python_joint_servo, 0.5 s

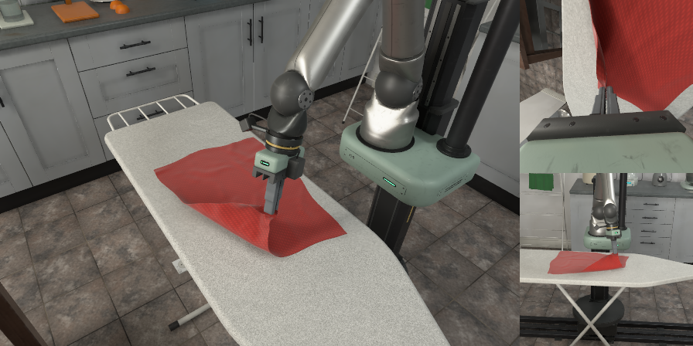R joints -11 17 -1 116 12 30 70, 532 114 974, 28 15 -95, -89 -34 -32, 2. Torso joints 503. Base. Camera 852 531 1491, -44 -63 -64, -82 57 1
arm.servo_j([-0.195, 0.302, -0.011, 2.022, 0.208, 0.518, 1.214])
arm.gripper.move(0.002)
torso.move(0.503)
base.move(0.000, 0.000, 0.000)

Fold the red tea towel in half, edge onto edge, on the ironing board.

arm.servo_j([0.243, 0.211, 0.381, 2.372, 0.738, 0.195, 0.455])
arm.gripper.move(0.001)
